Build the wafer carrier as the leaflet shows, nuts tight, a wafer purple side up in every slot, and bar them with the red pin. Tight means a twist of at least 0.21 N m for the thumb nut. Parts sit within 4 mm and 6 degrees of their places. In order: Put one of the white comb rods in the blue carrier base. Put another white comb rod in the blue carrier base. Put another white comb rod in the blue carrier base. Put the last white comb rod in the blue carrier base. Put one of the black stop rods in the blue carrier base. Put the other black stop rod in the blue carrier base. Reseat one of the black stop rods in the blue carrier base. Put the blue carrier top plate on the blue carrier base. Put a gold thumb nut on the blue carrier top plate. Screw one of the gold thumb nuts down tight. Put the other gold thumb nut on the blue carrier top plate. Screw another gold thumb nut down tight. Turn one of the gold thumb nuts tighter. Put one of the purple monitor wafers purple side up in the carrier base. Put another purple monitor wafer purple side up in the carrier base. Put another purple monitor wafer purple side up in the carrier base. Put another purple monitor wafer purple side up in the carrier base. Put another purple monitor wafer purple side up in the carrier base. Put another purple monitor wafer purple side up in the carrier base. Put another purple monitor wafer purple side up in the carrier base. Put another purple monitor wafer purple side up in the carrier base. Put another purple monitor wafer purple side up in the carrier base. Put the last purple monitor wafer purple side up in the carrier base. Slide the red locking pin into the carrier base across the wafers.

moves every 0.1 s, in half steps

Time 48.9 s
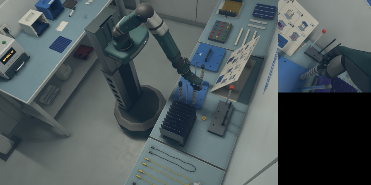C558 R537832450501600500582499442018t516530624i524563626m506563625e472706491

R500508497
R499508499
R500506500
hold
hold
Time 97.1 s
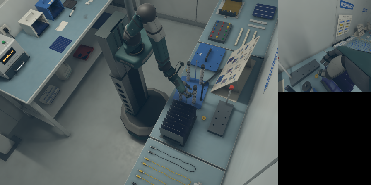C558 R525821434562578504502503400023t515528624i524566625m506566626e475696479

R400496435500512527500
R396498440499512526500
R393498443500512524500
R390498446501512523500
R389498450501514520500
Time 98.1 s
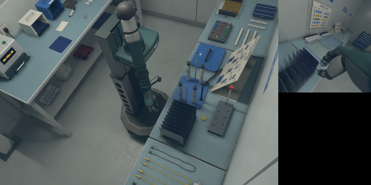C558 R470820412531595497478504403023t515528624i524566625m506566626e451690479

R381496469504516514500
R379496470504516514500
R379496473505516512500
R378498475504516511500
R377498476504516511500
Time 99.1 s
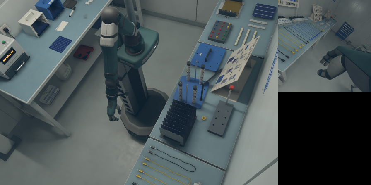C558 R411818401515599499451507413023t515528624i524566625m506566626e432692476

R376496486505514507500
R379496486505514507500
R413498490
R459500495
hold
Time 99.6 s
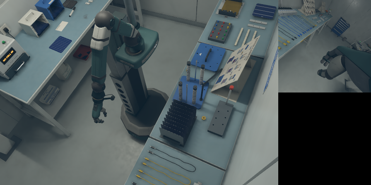C558 R391817399511599502444508417023t515528624i524566625m506566626e423695473

hold
R496500502500500500500
hold
R481500497500502500500
R441498491503506503500
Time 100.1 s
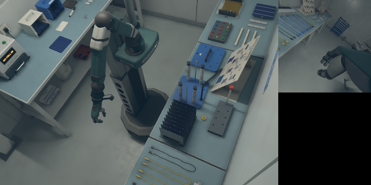C558 R388817399511599502443508418023t515528624i524566625m506566626e423695473

R403496486506510502500
R383498484506512502500
R380496487504512501500
R383496487504512501500
R383496487504510501500
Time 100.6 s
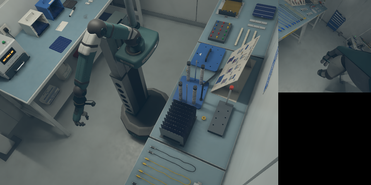C558 R359816395511599506435512425023t515528624i524566625m506566626e411702469

R384498486506510500500
R399498488503508500500
R429500490503506500500
R457500494500504500500
R480500498
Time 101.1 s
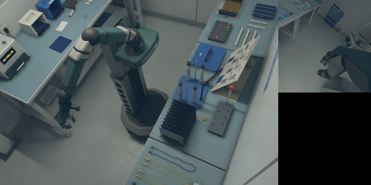C558 R340816392512599508431514429023t515528624i524566625m506566626e401711465

hold
hold
hold
B499500501
B496500507
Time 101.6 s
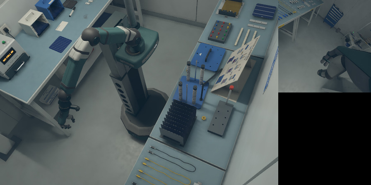C558 R340816392511599508431514429023t515528624i524566625m506566626e400711466

B491500517
B485500527
R500500500 B479499536
B474499545
R501500499 B469499553
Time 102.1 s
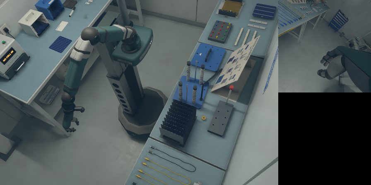C558 R349816386510599509441514421023t515528624i524566625m506566626e400711467

B465498559
B461498569
R500500500 B459497574
B456497579
B455497581
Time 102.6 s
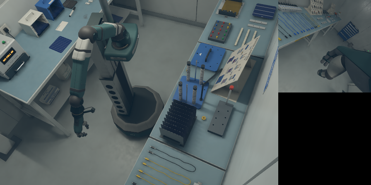C558 R368816378507599512463514408023t515528624i524566625m506566626e396711469

R500500500 B454497583
B454496585
B454496584
B455496580
B457497576
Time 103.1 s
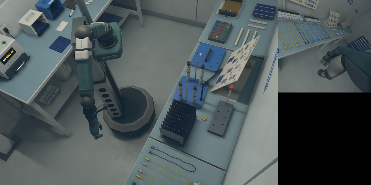C558 R391816376504599513492514401023t515528624i524566625m506566626e391711471

B460497572
B463497566
B467498559
B472498549
R500500500 B477499541
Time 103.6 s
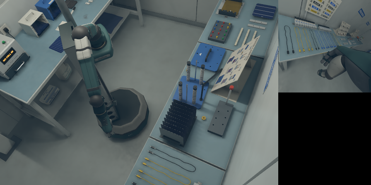C558 R408816378501599514514514402023t515528624i524566625m506566626e387711471

B482499533
R500500500 B488499523
B493499514
R499500499 B500499507
B507499507
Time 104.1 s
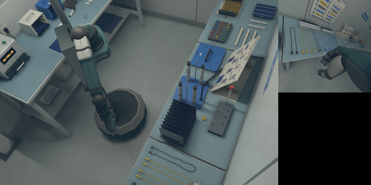C558 R411816379500599514519514403023t515528624i524566625m506566626e385711471

B516499512
B525500519
B534500526
R504498504 B541501530
R503498503 B548501534
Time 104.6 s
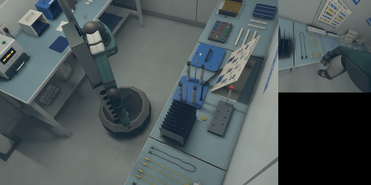C558 R431816388499599514523514404023t515528624i524566625m506566626e401711478

B554502537
B560503540
B565503542
R501500501 B569503543
B572504544
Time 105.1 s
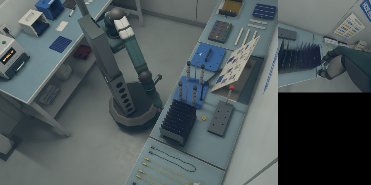C558 R482816416497599514537514408023t515528624i524566625m506566626e435711498

B574504546
B574504544
B574504543
B573504542
B571504539
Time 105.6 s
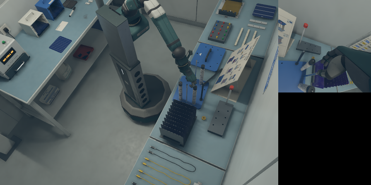C558 R532816454495599513551514415023t515528624i524566625m506566626e473711528

B568503536
B564503533
B558503531
B551503528
B545502523
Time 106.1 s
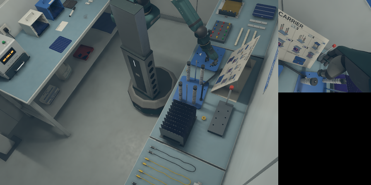C558 R567816490493599512561514422023t515528624i524566625m506566626e500711557

B538502518
R497500497 B530501515
B521501510
B513501506
hold
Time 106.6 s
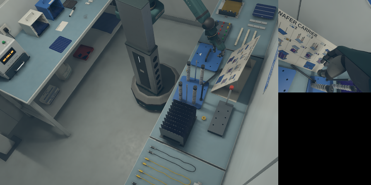C558 R579816504493599512564514425023t515528624i524566625m506566626e511711571

hold
hold
hold
hold
hold
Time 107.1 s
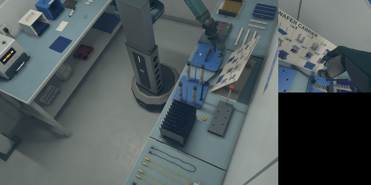C558 R579816504493599512565514425023t515528624i524566625m506566626e511711571

hold
hold
R500514500 B500500500
R500530500500500500500
R499558499
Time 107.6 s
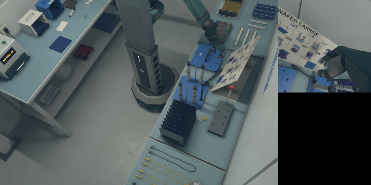C558 R579820504493599512565514425023t515528624i524566625m506566626e512713570

R499582499
R499600499
R500604497
R499606499
R499608499
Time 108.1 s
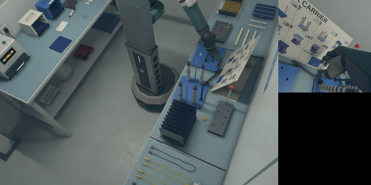C558 R579846504492599512565514425023t515528624i524566625m506566626e518726563

R499608499
R499606499
R499604499
R499600499
R499582499
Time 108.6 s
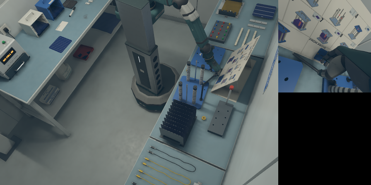C558 R579873503492599512564514425023t515528624i524566625m506566626e523746557

R499560499
R499542499
R499530501
R500514500
hold
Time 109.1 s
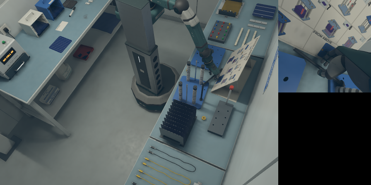C558 R578882503493599512564514425023t515528624i524566625m506566626e525756556

hold
R500500500
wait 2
R500504500
R500510500500498500500
R500516500
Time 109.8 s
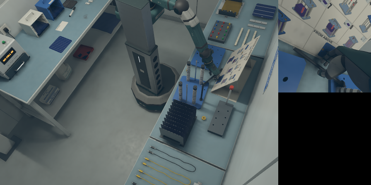C558 R579883503492599512565514425023t515528624i524566625m506566626e525757555

R500518500
R500518500
R499512499500500500500
R499506499
hold
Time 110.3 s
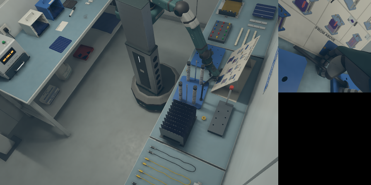C558 R578886503492599512565514425023t515528624i524566625m506566626e525760555

hold
Rt500506500i500496500m500494500
hold
Rt500506500i500496500m500494500
Rt500505500i500496500m500494500
Rt500505500i500496500m500494500
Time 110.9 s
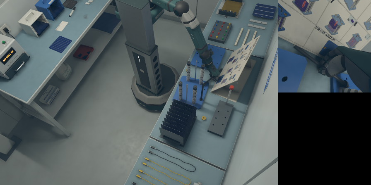C558 R578886503492599512565514425010t515535625i524560625m507558626e525760555

Rt500500499i500495500m500499499
Rt500500499i500495500m500500499
Rt500507498i499499499m500496498
Rt501516496i499497498m499492497
Rt502523493i498493497m499489496
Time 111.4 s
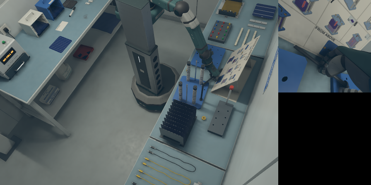C558 R578886503492599512565514425007t515535624i524558625m507557626e525760555

Rt503523492i498490497m499488495
R500500500m499487494
Rt502521492i498490496
hold
hold
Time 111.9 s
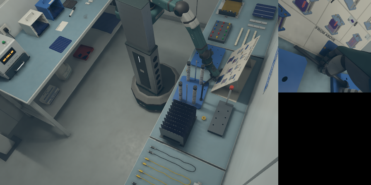C558 R578886503492599512565514425006t515537625i523558625m506557626e525760555

R503498497
R505492494
R508482491
R511468488
R511456488
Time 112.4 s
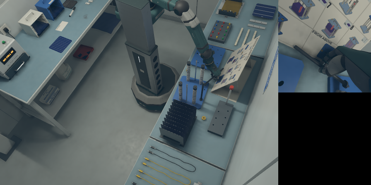C558 R580882501492599512565514425006t515537625i523558625m506557626e525759555

R509448490
R507448493
R505454494
R504468496
R501480499
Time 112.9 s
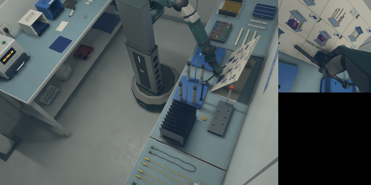C558 R582871499492599512565514425006t515537625i523558625m506557626e524750556

R500490500
hold
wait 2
R506492502499500499500
R512480508498500496500
R522464520495504488500
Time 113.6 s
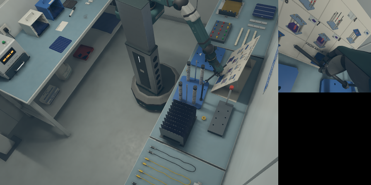C558 R583869500493599511565513425006t515537625i523558625m506557626e524748557

R534450530493506481500
R539438543491508474500
R538432550492512469500
R532432555495514466500
R525434554498514463500
